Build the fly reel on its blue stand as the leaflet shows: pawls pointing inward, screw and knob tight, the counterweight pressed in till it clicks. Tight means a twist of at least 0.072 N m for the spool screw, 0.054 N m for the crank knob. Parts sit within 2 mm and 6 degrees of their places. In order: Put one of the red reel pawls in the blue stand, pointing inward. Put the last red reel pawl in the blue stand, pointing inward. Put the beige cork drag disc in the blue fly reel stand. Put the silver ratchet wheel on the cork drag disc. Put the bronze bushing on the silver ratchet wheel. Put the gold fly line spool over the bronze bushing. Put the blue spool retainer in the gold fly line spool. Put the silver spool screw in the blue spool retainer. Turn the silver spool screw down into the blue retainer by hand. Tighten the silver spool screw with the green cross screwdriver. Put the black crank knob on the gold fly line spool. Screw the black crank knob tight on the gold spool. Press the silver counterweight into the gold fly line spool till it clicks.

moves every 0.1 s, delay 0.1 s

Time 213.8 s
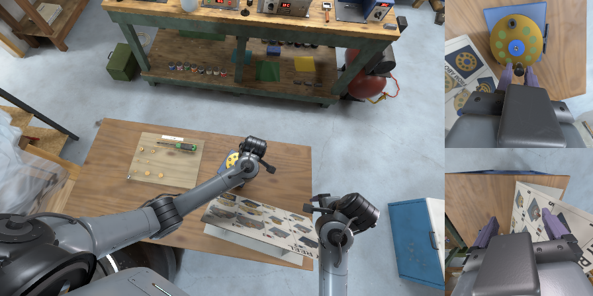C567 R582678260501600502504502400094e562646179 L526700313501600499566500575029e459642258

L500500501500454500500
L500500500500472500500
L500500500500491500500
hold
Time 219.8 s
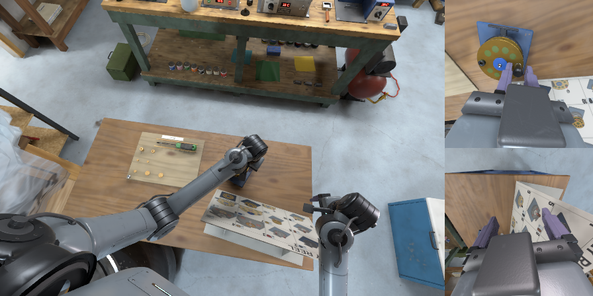C567 R582678260501600502504502400094e563646179 L527700314499600498588500452029e455643257

L500500500500451500500
L501500500500450500500
L500500500500450500500
L500500500500450500500
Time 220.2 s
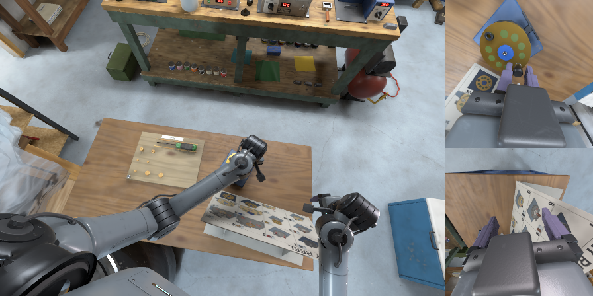C567 R582678260501600502504502400094e563646179 L526701313500600498596500527029e456643258

L500500500500451500500
L500500500500451500500
L500500500500450501500
L500499500500454501500
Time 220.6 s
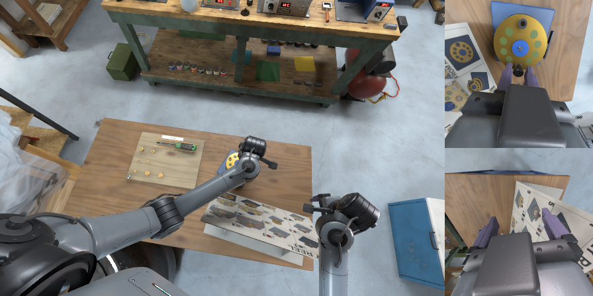C567 R582678260501600502504502400094e563646179 L525701313502600499551500586029e460642258

L501499500501472500500
L500500500
L499501500500499500500
hold
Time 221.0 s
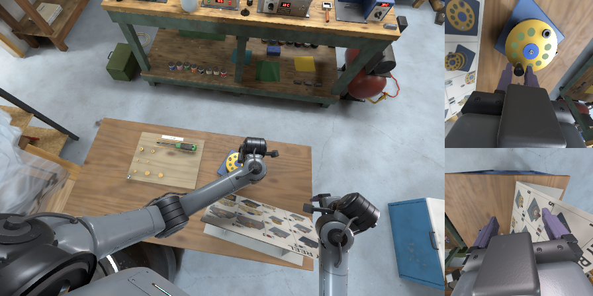C567 R582678260501600502504502400094e563646179 L526701312502600500509500600029e463641259

hold
L500500500500500501471
hold
hold
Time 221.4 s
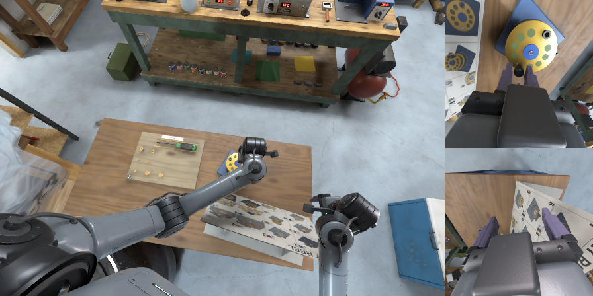C567 R582678260501600502504502400094e563646179 L525701312501600500508500600029e463641259

hold
hold
hold
L501500500500504499500
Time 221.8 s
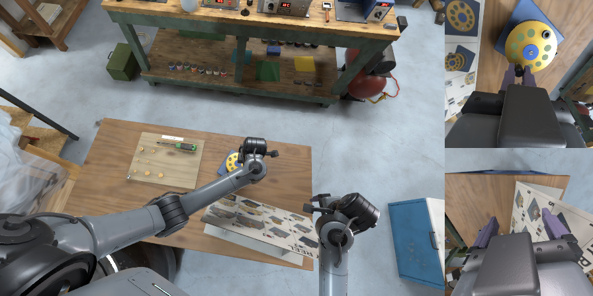C567 R582678260501600502504502400094e563646179 L525701312501600500508500600020e463640259

L500500500500522499500
L500500500500540500500
L499500500500548500500
L499500501500550500500
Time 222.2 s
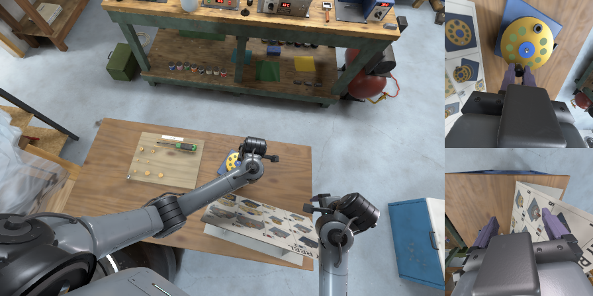C567 R582678260501600502504502400094e563646179 L525701312501600499540500592020e461641259

L499500501500550500500
L500500501500550500500
L500500501500550500500
L500500501500550500500
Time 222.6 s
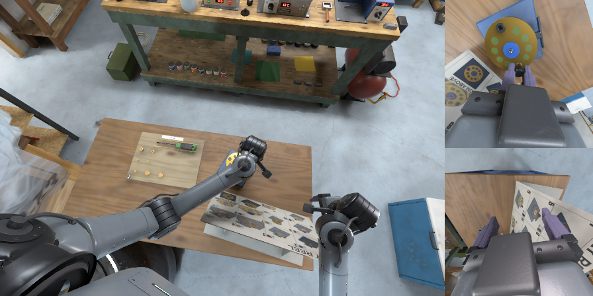C567 R582678260501600502504502400094e563646179 L526701314500600499592500538020e457643258

L500500501500549500500
L500500501500549500500
L500500501500550500500
L501500501500550500500
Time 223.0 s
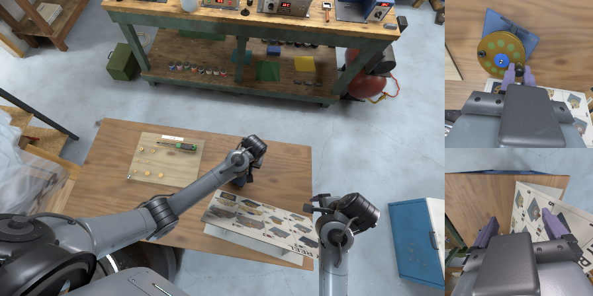C567 R582678260501600502504502400094e563646179 L527701314499600499593500463020e455644258

L501500501500550500500
L501500500500549500500
L501500500500549500500
L501500500500550500500
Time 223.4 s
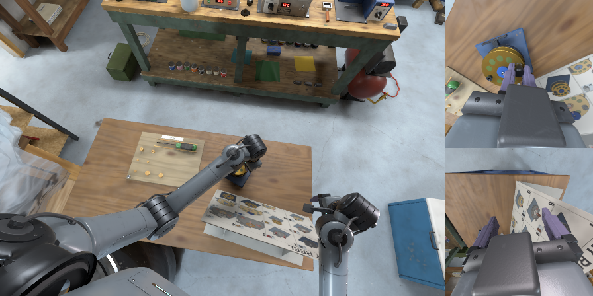C567 R582678260501600502504502400094e563646179 L528701314499600500542500409020e455643258

L501500500500550500500
L502500499500550500500
L502500499500550500500
L502500499499549500500e507494513
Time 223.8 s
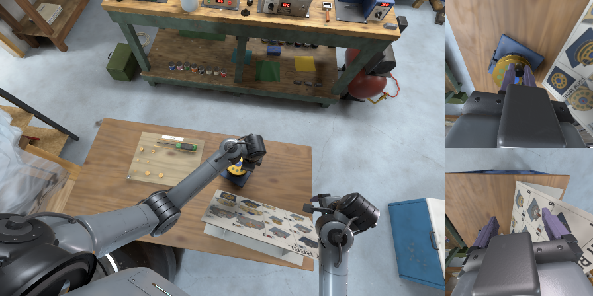C567 R582678260501600502504502400094e563646179 L529701313498600501466501406020e456642261

L502500499499549500500
L502500499499550499500
L502500498499550499500
L502500498500546500500
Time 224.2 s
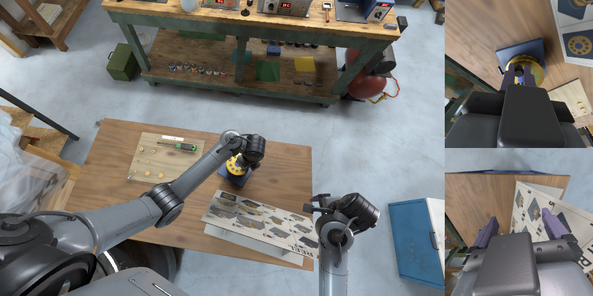C567 R582678260501600502504502400094e563646179 L528701312499600502411500455020e459640267

L502500499500529500500
hold
hold
L502500499499499499515
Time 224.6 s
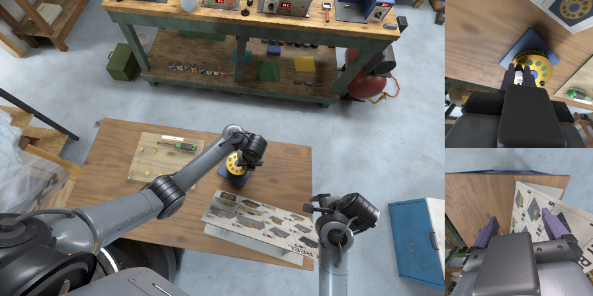C567 R582678260501600502504502400094e563646179 L528701311499600502400499499020e460638271

L502500499499499499509
hold
hold
hold
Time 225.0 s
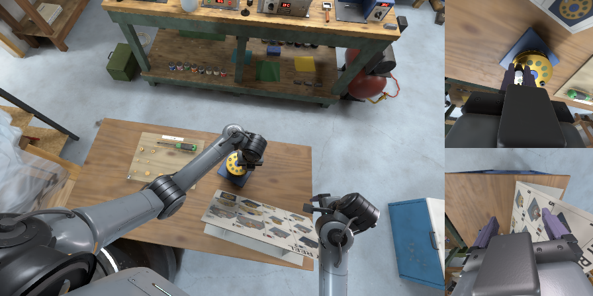C567 R582678260501600502504502400094e563646179 L528701311500600501400500499025e460637271

hold
L500500500500496500500
L500500500500480500500
L500500500500462500500
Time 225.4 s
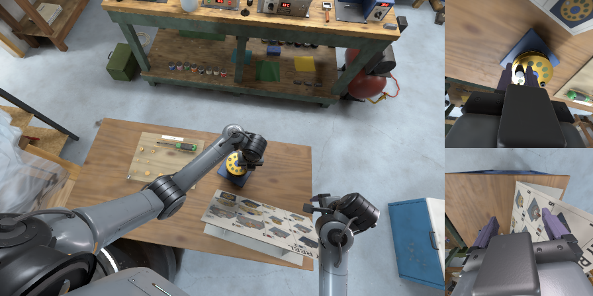C567 R582678260501600502504502400094e563646179 L528701311500600501400500496029e460638271

L499500499501453500500
L499500499501452500500
L499500500500453500500
L500499501500453500500
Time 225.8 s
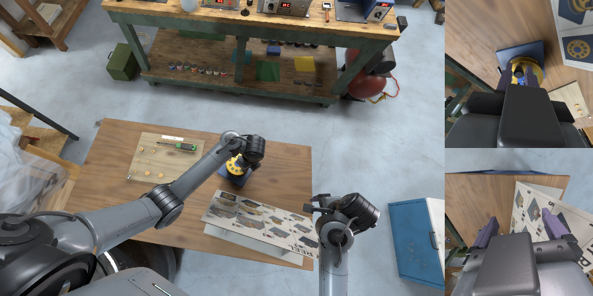C567 R582678260501600502504501400094e563646179 L529701311499600501423500437029e458641265

L500500500500452500500
L500500499500453500500
L500500500501453500500
L500500501501453500500
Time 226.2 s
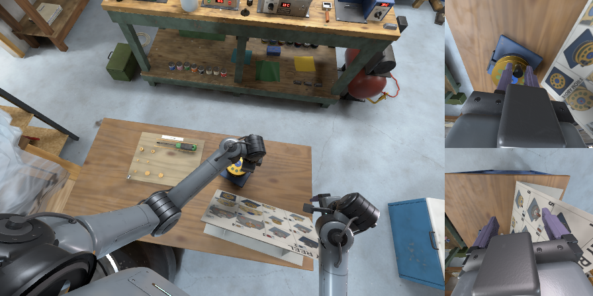C567 R582678260501600502504502400094e563646179 L529701313499600500485500401029e456643260

L499500500500453500500
L499500500500453500500
L500499500500453500500
L500500500500453500500
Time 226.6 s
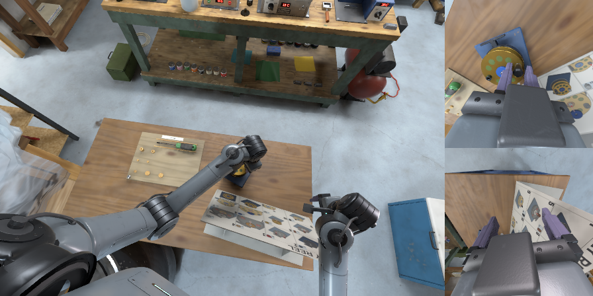C567 R582678260501600502504502400094e563646179 L528701314499600500555500416029e455643258

L501500499500453500500
L500500500500456500500
L500500500500473500500
L500500500500491500500
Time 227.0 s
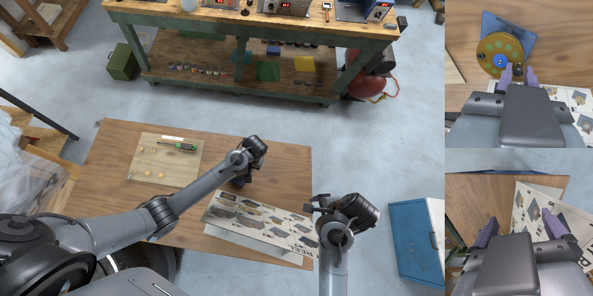C567 R582678260501600502504502400094e563646179 L527701314500600499596500472029e455644257

hold
hold
L500500500500501500471
hold
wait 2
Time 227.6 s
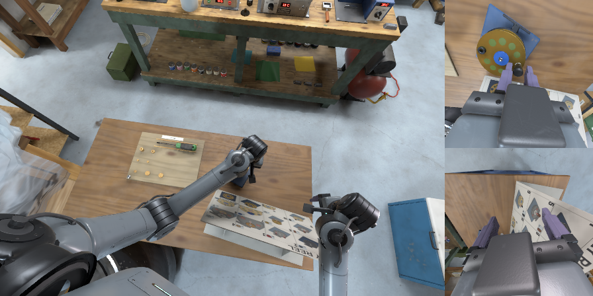C567 R582678260501600502504502400094e563646179 L527701314500600499598500480029e455643257

hold
hold
L500500500500511501500
L500500500500530501500
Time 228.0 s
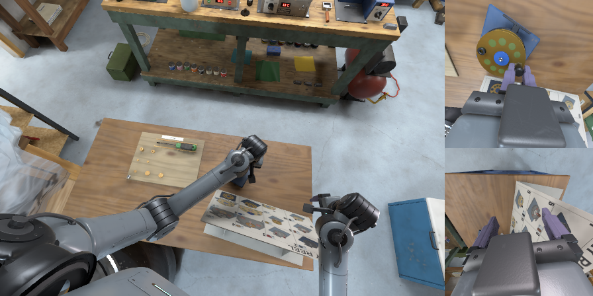C567 R582678260501600502504502400094e563646179 L527701314500600499598500480020e455644257

L500500500500543500500
L501500500501547500500
L501500500501548500500
L501500500500548500500
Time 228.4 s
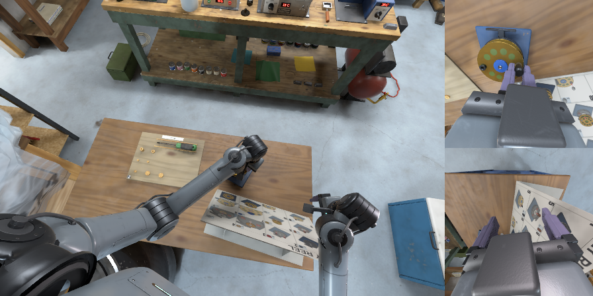C567 R582678260501600502504502400094e563646179 L528701314499600499571500430020e455644258

L501500500500547500500
L501500500500547499500
L502500500500547499500
L502500500501547499500
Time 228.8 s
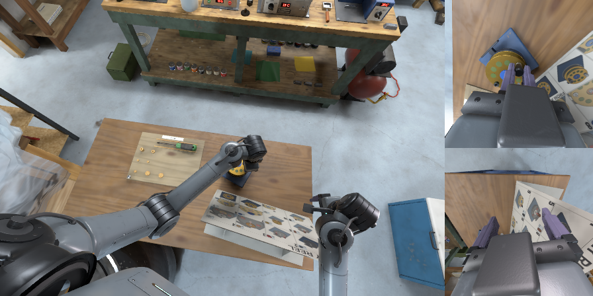C567 R582678260501600502504502400094e563646179 L528701313498600500506500400020e456643259

L501500499500548499500
L501500499500548500500
L501500499500547500500
L501500500500494500500
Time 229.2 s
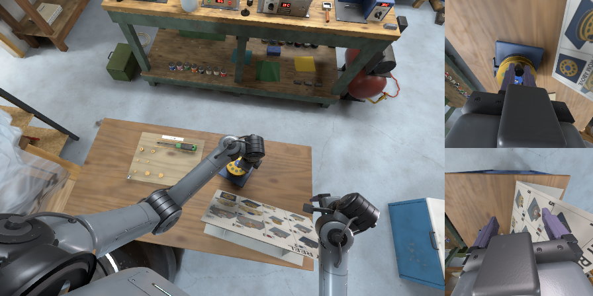C567 R582678260501600502504502400094e563646179 L528701312499600501438500422020e458642262

L501500500
hold
hold
hold
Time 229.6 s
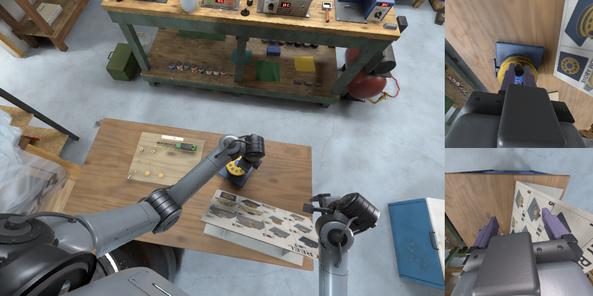C567 R582678260501600502504502400094e563646179 L528701312499600501441500419020e457642262

L501500499500502500500
L501500499500506500500
L501500499500508500500
L501500500500509499500
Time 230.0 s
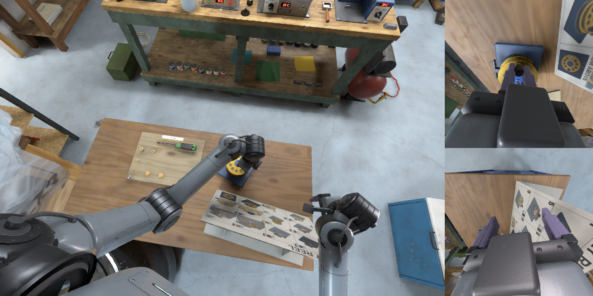C567 R582678260501600502504502400094e563646179 L528701312498600501436500423020e458642262

L501500500500509499500
L501500500500509500500
L501500501500507500500
L501500501500504499500
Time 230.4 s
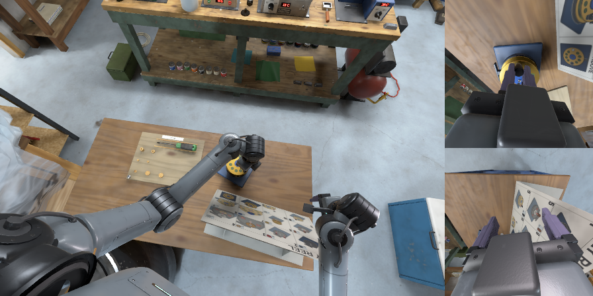C567 R582678260501600502504502400094e563646179 L528701311498600501426499432020e458641263

L501500501500503499500
L501500501501503499500
L501500501501503499500
L501500501500503499500
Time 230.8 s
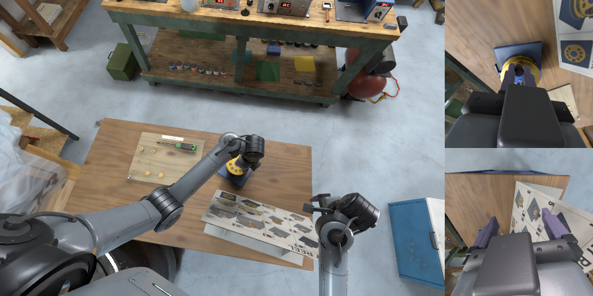C567 R582678260501600502504502400094e563646179 L528701311499600501423499436020e458641263

L502500501500503499500
L502500501501502499500
L502500501501503499500
L501500500500499500500
